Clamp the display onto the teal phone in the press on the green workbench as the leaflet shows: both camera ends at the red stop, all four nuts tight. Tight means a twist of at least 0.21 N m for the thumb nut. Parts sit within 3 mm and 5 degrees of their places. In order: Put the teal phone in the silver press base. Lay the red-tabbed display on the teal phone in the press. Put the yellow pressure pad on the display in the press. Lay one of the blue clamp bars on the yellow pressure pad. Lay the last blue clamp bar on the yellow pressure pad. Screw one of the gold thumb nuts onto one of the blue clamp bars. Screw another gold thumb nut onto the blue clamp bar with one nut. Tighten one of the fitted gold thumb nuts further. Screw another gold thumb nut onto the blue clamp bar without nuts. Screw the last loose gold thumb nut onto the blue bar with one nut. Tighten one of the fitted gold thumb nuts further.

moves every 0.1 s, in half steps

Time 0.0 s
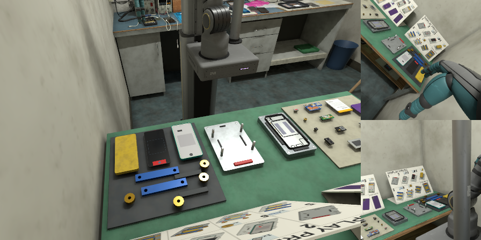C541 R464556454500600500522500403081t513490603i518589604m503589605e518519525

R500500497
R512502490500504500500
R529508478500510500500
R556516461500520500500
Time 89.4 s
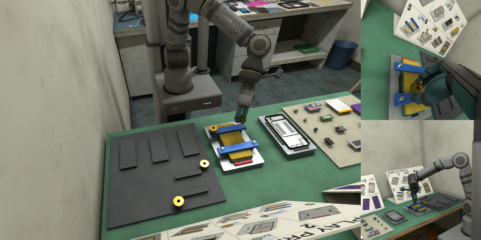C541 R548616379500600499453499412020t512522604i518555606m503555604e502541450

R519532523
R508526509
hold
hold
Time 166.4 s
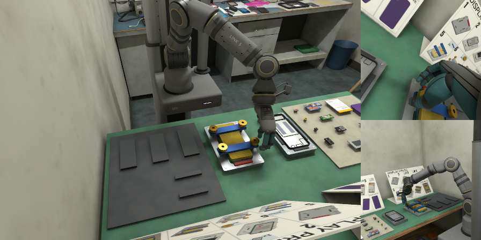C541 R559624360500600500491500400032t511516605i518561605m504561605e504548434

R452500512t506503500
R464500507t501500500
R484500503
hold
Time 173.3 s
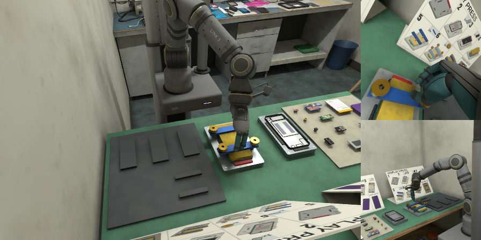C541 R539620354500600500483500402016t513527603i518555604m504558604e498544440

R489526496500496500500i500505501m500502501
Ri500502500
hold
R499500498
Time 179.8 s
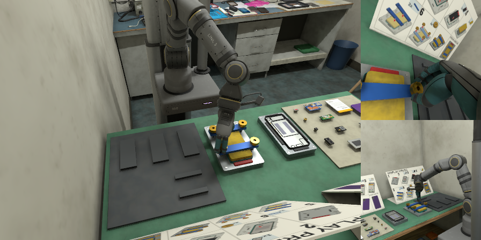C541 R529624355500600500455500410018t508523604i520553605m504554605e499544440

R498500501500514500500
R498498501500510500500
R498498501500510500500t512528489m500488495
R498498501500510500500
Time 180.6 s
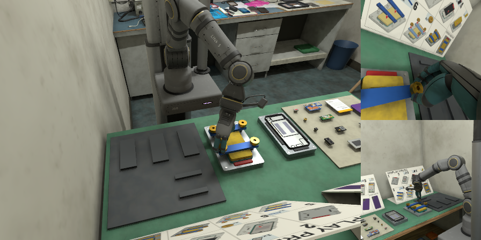C541 R529624355500600500445500416018t509523604i520553605m504555605e500545438

R498498501500510500500t514529488
hold
R497498503500508500500t506527489
R497500503500514500500
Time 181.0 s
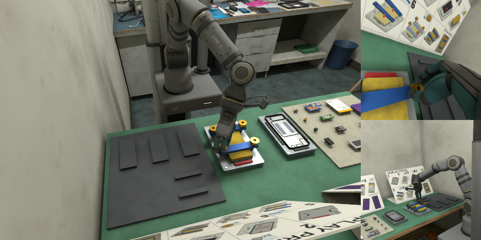C541 R529624355500600500442500418017t517524604i520552605m504555605e501546438

R497500503500518500500
R497500503500518500500t504526489
R497500503503514500500
R497500503503510500500
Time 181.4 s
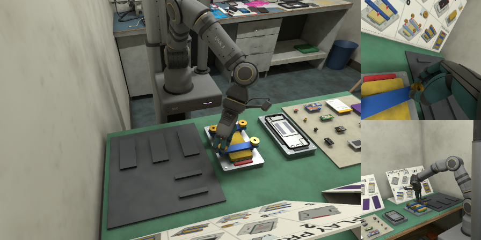C541 R529624355500600499436500423017t516524604i520552605m504555606e502547436

R496498501500510500500
R495500504500510500500
R495500504500510500500
Rt504526489m500486494
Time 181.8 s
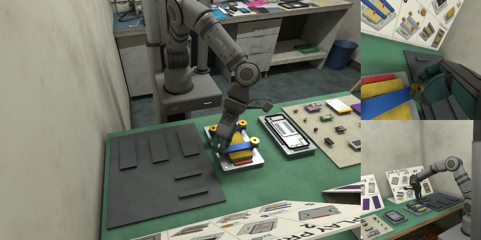C541 R529624355500600500433500426017t516524604i520552605m504556606e502547436

R495500504500508500500
R498498501500498500500
hold
hold
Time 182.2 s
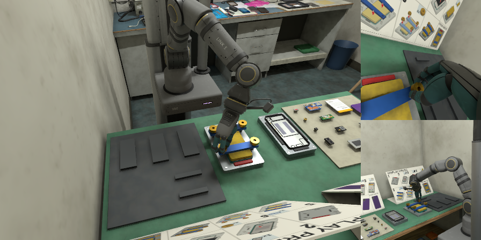C541 R529624355500600499432500426017t515524604i520552605m504556606e502547435

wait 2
Rt502515495i498491497m500492497
R497496503t500501500i500499500m500499500
Rt500499500i500501500m500501500
R497494503t500499500i500501500m500501500
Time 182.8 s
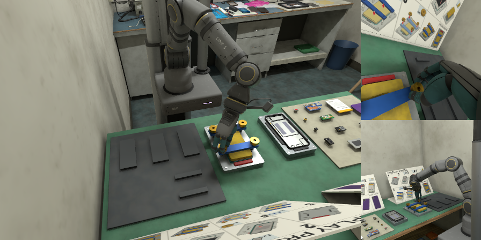C541 R529624355500600500433500426020t514522604i520554605m504557606e502547436

Rt501499500i500502500m500502500
Rt500498500i500502500m500502500
Rt500492500i499508500m500507499
Rt499493500i498509499m500505499
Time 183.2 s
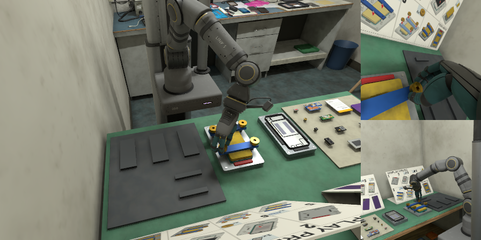C541 R529623355500600500433500426024t515521604i521556606m504559606e502547436

Rt498495500
Ri498502500
R499496498t499500500
R499478498
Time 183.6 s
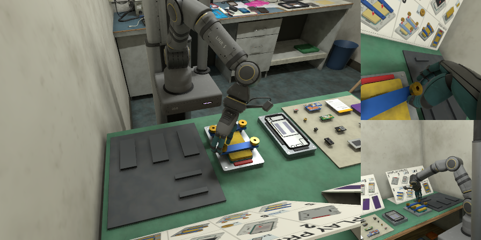C541 R529623355500600500433500426036t513515604i518564605m504564605e502547436

R500454500t500499500i500501500m500501500
R498420507i500501500
R494396518t500497500i500503500m500503500
R489388540t500494500i500506500m500505500
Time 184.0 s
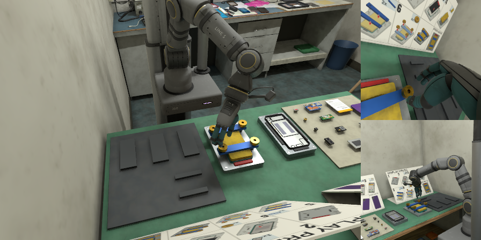C541 R529613356500600499433500426038t513514604i518565605m504565605e501545440

R485394560t500497500i500502500m500502500
R485414563t500494500i500506500m500506500
R487436553
R491462533m500504500
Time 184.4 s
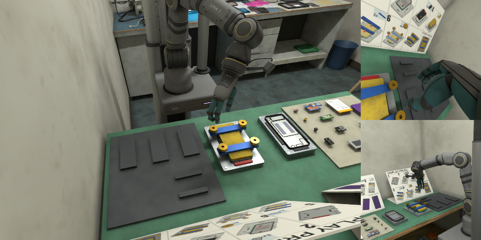C541 R527599364500600499433499426047t513509604i518569605m504569605e500540451

hold
hold
R498498501
hold
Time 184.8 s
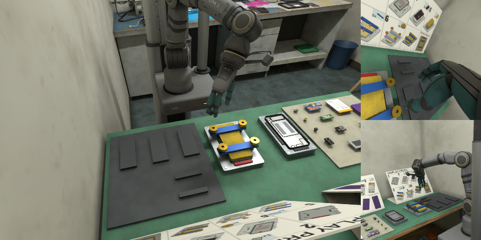C541 R526596367500600500433500426052t513507604i518572605m503572605e499539454

hold
hold
hold
hold
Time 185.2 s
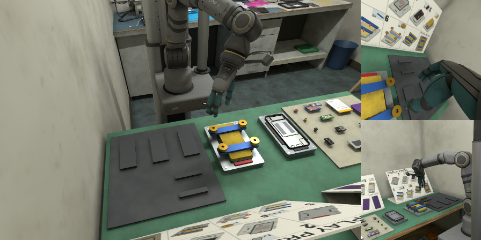C541 R526596367500600500433500426052t513507604i518572605m503572605e499539454

hold
hold
hold
hold
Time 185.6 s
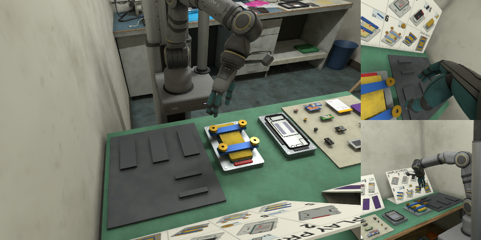C541 R526596367500600500433500426052t513507604i518572605m503572605e499539454

done
